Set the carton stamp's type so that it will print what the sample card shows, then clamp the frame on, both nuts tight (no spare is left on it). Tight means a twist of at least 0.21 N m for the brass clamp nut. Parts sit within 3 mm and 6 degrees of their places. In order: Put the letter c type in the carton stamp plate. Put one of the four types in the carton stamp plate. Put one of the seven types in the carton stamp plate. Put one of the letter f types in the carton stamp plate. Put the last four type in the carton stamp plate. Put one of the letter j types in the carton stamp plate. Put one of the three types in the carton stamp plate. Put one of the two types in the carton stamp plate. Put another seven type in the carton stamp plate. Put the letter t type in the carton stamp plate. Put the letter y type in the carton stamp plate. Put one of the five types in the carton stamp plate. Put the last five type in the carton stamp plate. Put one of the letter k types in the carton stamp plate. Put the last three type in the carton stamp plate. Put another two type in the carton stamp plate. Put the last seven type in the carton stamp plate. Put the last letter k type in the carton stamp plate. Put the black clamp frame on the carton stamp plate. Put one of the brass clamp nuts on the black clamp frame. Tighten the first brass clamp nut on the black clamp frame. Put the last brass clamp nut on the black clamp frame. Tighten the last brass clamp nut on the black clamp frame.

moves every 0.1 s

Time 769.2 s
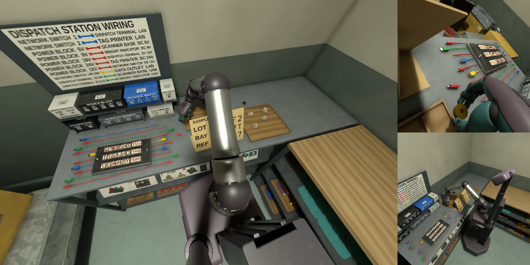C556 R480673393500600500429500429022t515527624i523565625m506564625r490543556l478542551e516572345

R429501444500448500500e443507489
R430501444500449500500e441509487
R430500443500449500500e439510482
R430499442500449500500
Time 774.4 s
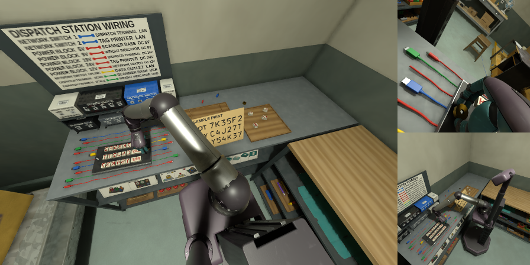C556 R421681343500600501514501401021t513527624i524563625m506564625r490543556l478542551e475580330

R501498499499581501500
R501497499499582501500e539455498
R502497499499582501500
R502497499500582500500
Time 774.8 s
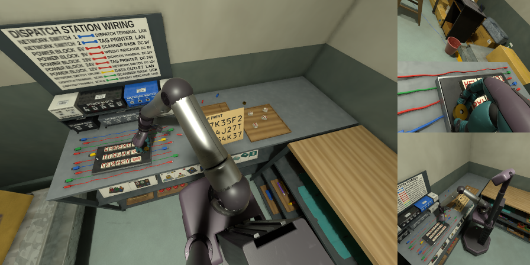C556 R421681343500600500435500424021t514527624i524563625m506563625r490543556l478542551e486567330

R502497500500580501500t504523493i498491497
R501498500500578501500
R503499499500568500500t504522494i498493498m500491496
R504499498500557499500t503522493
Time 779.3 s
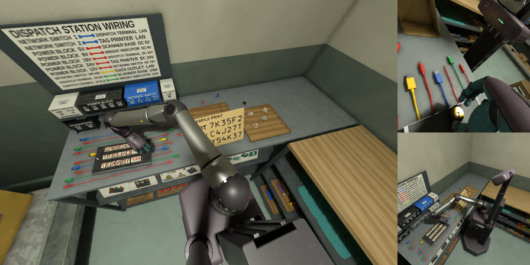C556 R422677342503600506580501440034t515522625i524571625m506572625r490539564l478540558e478599339

R502497500507420497500
R503497500506420498500r500501501
R503498500506420500500r500501501
R502498500505420501500
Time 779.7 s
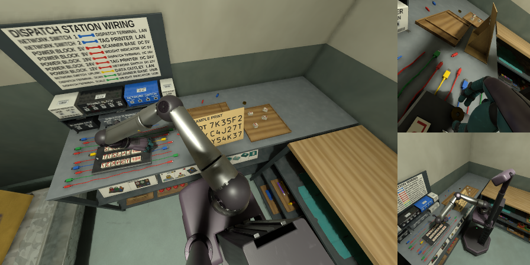C556 R422676343495599513595501530034t515522625i524571625m506572625r490540566l478539559e477586335

R502499501504420501500
R502499500503420501500
R502499500502420501500e551467513
R502499499501420501500
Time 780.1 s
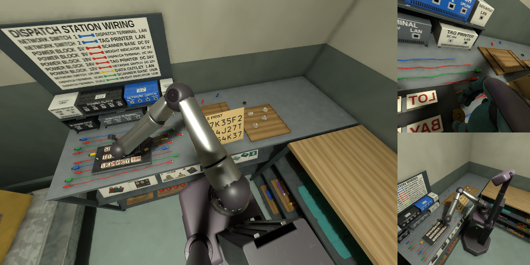C556 R421677344484598508541500591034t515522625i524571625m506572625r490540566l478539559e488574336

R502498499500420500500
R502498498500420500500
R502499498500422499500e560485512
R501499498500424499500
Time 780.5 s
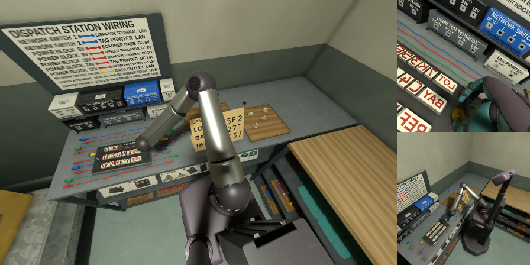C556 R421677344485599493460500592034t515522625i524571625m506572625r490540566l478539559e506567340

R501499499501431499500
R501499500501442500500
R500497501501452502500
R498495502501459502500e454470456
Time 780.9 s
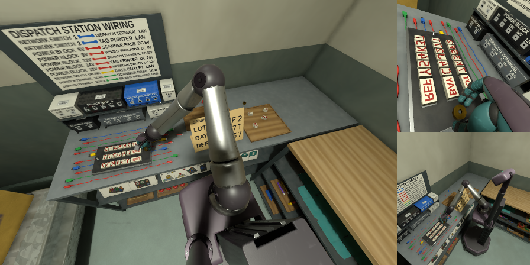C556 R421678342495599486412502547034t515522625i524571625m506572625r490540566l478539559e508560335

R497493503502459502500e455482463
R498494501502449501500e462498478
R500497499503437500500e467513494
R502499498504427500500
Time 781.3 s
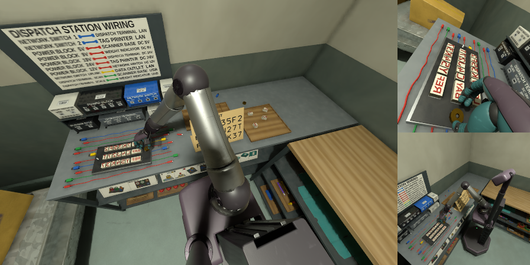C556 R420676343499599488400499498034t515522625i524571625m506572625r490540566l478539559e495556327

R504500497505423500500
R505501497505421502500e471537513
R505503498505421503500e469540511
R504505498504420505500e466543509
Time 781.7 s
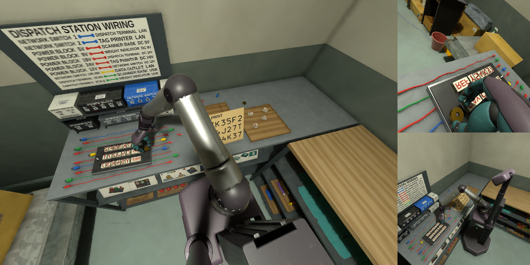C556 R421677343505600495426500433034t515522625i524571625m506572625r490540566l478539559e487566330

R503508499502424506500e466543505
R502509499501433505500
R501509500500447503500
R501506499499466501500
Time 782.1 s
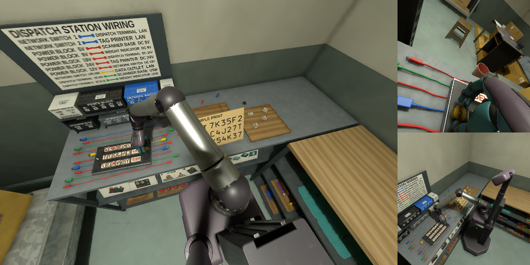C556 R421680343500600501501501400034t515522625i524571625m506572625r490540566l478539559e478577331

hold
R501501499
hold
hold
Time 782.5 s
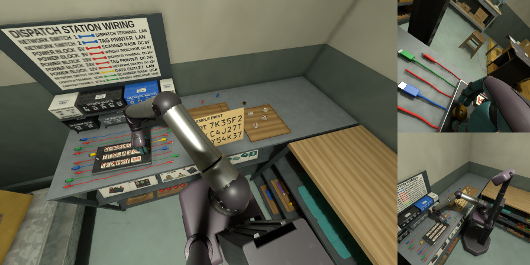C556 R421681343500600500517500401034t515522625i524571625m506572625r490540566l478539559e475581331

hold
hold
R501500499t500503500i500498500m500497500
R500501499501500501500t500506500i500496500m500495500
Ri500496500m500495500
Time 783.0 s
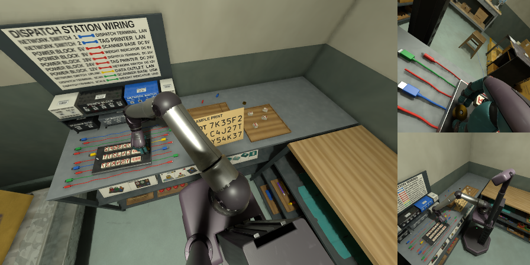C556 R421681343500600500517500401029t515525625i524569625m506569625r490540566l478539559e475581331

Rt500501500i500496500m500495500
R501500498t500499500i500496500m500495500
Ri500496501m500499500
Rt500508499i500499500m500498499
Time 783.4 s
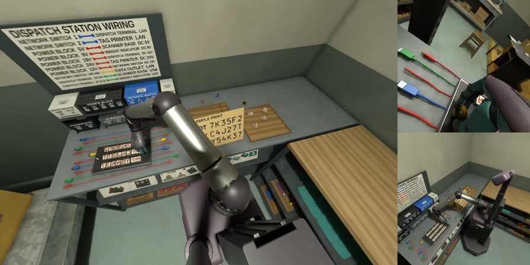C556 R421681343500600501517501401026t515524625i524565626m506564626r490540566l478539559e475580330

R501499500500502500500t501517495i499496498m500495497r500500497l500500498
R501499500500513500500t501519495i499495498m500493497l501500497
R501499499500528500500t501518495i499494498m500493497r500500497
R501499498500547501500t502519495i499492498m499491497r500500497l501501497
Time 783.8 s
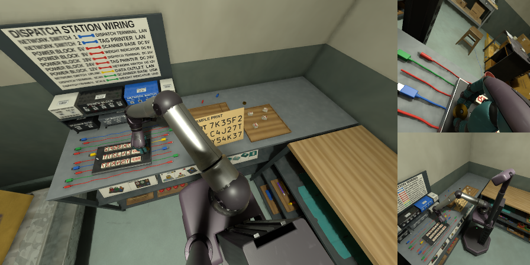C556 R421681343500600501507501400022t515527624i524565625m507564625r490540563l479539557e477579331

R500499498500563501500t502516495i499494498m499493497r500500497
R500499499499573501500t502518495i499493498m500492497r500500497l500500498e536461500
R500498499499579501500t502521494i499493498m500492497r500500497l500500498
R500498499499581501500t502524493i499492498m500492497l500500498
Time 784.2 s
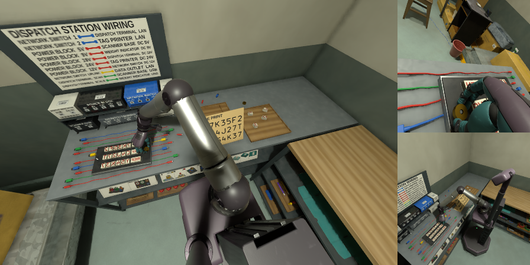C556 R420681343500600501442501419022t515526624i524564625m506563624r491540560l479540554e486569331

R500498499500581501500r500501498l500501498
R500499499500577501500t503525492r499501498l500501498
R501500500500571501500t503525492
R503500499500568500500e539504521
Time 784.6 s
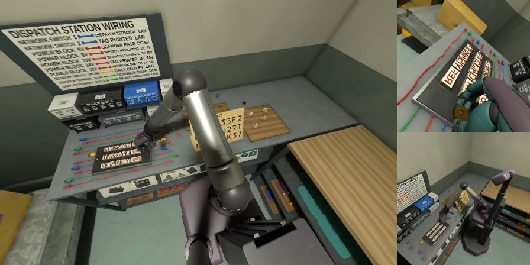C556 R420681343500600500402500478022t515526625i524562625m506562624r490541557l478541552e496559330

R503499499500567499500i499494498r500502499l500501499e531514525
R502499499500569500500
R501498499500573501500
R500498499501577501500
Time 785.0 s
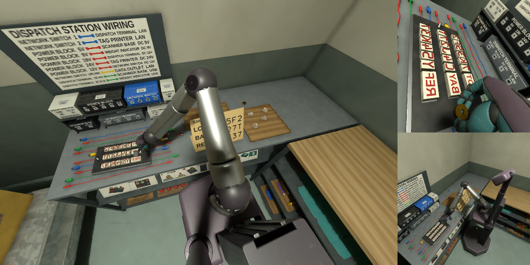C556 R421682343501600500417501556021t514527624i524563625m506563625r490543556l478542551e503563336

R500499499501580501500
R500499499501581500500
R500499499501581500500
R501499499501582500500t506524493
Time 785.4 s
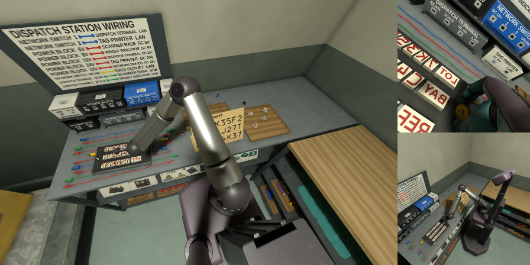C556 R421681344499600499486501599021t513527624i524563625m506563625r490543556l478542551e489568334

R501499498501582499500
R501499498500582499500
R501499498500581499500
R501499498500581499500t506523492i498492497
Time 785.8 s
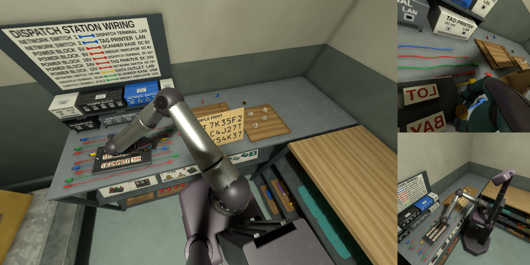C556 R421681343499600500566501575021t514528624i524564625m506564625r490543556l478542551e477578331

R501499498500582499500
R501499499500582500500
R501499499500582500500
R502499500500582500500t502521493i498489497e509535520
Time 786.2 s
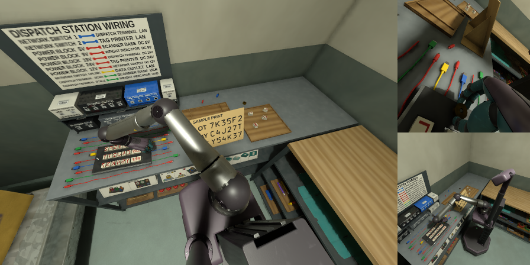C556 R421681343499600501599500510021t517528624i524565625m506564625r490543556l478542551e472590332

R502499500499582500500
R502499500499582500500
R502500500499582500500e548520537
R502500499499582500500e565523543
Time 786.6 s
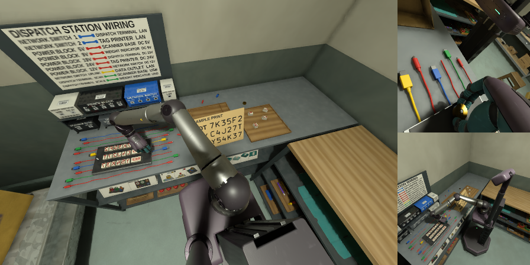C556 R421682343500600501565501424021t516527624i524564625m506563625r490543556l478542551e480597340

R502500500499582501500e579528546
R501499500499580501500e584521539
R501498500499571501500
R501498499499558502500t504524492i498492497
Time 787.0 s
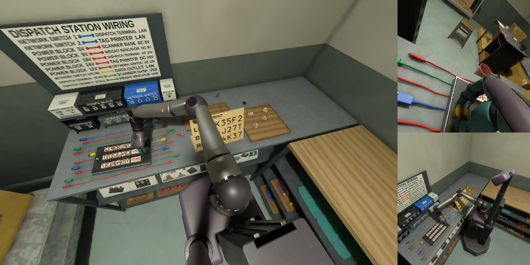C556 R421681342501600502489502401021t515527624i524564625m506563624r490543556l478542551e502602352

R501499499499538502500
R501499499
R501499499499509501500
hold
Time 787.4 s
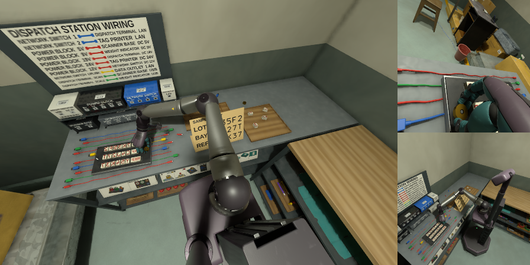C556 R421681343500600501458501409022t515527624i523564625m506564625r490543556l478542551e511601354

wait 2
Rt503516495i499494498m500494498
R501498499t501505499i500498499m500498499
R501497498t500499500i500501500m500501500
R501496499500498500500t500497500i500503500m500503500
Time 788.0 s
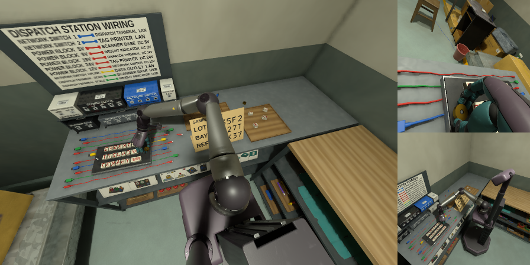C556 R421681342500600500456500410023t514526624i523565624m506564625r490543556l478542551e512601354

R501493499500487500500t500496500i500505500m500505500
R500491500500473499500i500503500
R500490500500454497500
R500489500501438494500i500501501m500502500r500500503l500498504
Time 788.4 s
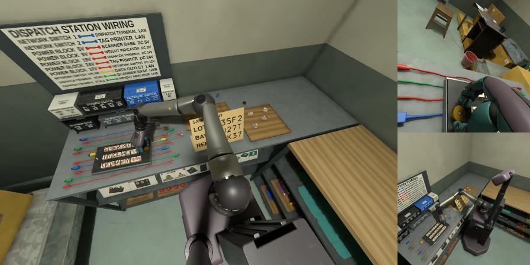C556 R421679343501600500477500403032t514522624i523569624m506569625r490543556l478542551e506602353

R501491499501428492500t501500500i500502501m500502500r500499504l500499503
R501494498502423492500r500497505l501498506
R501496498503421492500r500498505l501500503
R501497497504420494500r500500504l500500503e445485463
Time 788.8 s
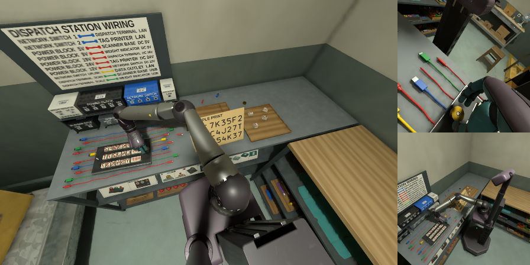C556 R421677343505600504542502409034t515522624i523570625m506571625r490540561l478540556e484604344

R501497498505420495500r500501503l500500502e457467463
R501497499506420496500r500500502
R503498500506420497500r500500502
R503499500505420498500r500499501l500500501
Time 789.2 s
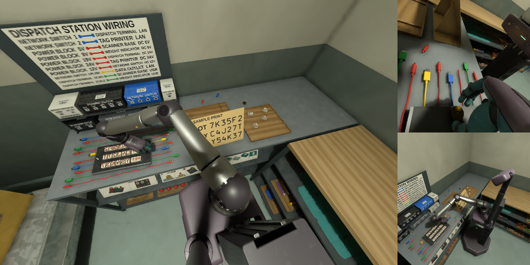C556 R421677342502599513596502471034t515522624i523570625m506571625r490541565l478540558e474594335

R504499501504420499500
R503498500504420499500
R503498501503420500500l501499501
R503498501502420500500
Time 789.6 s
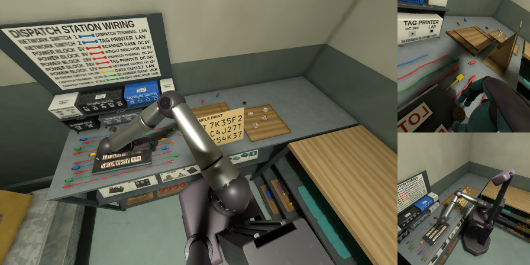C556 R421677343489598514580500561034t515522624i523571625m506571625r490540566l478540559e480581335

R502499500501420500500
R502499500500420499500
R502499499500420499500
R501499499500420498500e561479514
